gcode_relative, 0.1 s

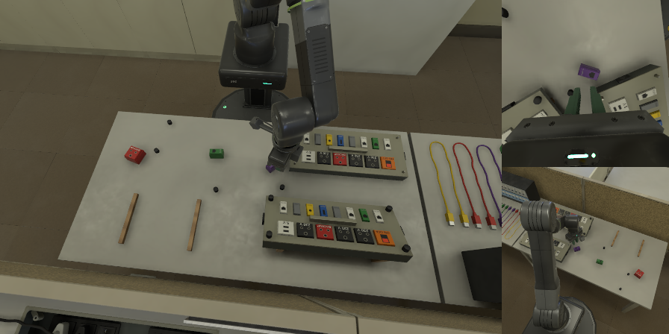R 534 123 790, 0 1 -100, -93 37 0, 18. Base. Camera 843 76 1430, -41 -6 -91, -10 100 -2

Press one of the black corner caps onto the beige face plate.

G91 G1 X11.1 Y-28.4 Z-0.4 A0.0 B-0.1 C-3.0 S18.1
